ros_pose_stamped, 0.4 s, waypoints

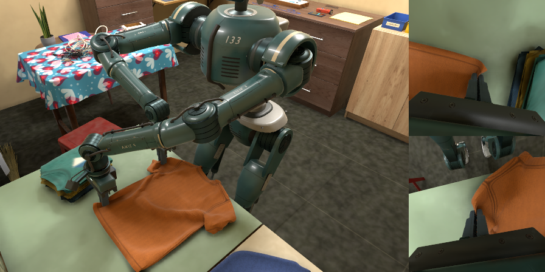R 339 -47 30, 1 -2 -100, 0 100 -2, 4. L 578 -18 25, 7 -2 -100, 1 -100 3, 2. Base. Camera 747 640 738, -53 -59 -61, -75 67 -1
right_pose: {position: {x: 0.3386, y: -0.0467, z: 0.0300}, orientation: {x: -0.001, y: 1.000, z: -0.009, w: 0.003}}
right_gripper: {position: 0.0036}
left_pose: {position: {x: 0.5779, y: -0.0180, z: 0.0249}, orientation: {x: 0.999, y: 0.005, z: 0.035, w: 0.012}}
left_gripper: {position: 0.0024}
base: {forward: 0.0000, left: 0.0000, turn_left: 0.000}

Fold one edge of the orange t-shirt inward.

right_pose: {position: {x: 0.3379, y: -0.0227, z: 0.0658}, orientation: {x: 0.001, y: 1.000, z: -0.004, w: 0.002}}
right_gripper: {position: 0.0025}
left_pose: {position: {x: 0.5792, y: -0.0025, z: 0.0475}, orientation: {x: 0.997, y: 0.002, z: 0.036, w: 0.067}}
left_gripper: {position: 0.0000}
base: {forward: -0.0002, left: 0.0000, turn_left: 0.000}
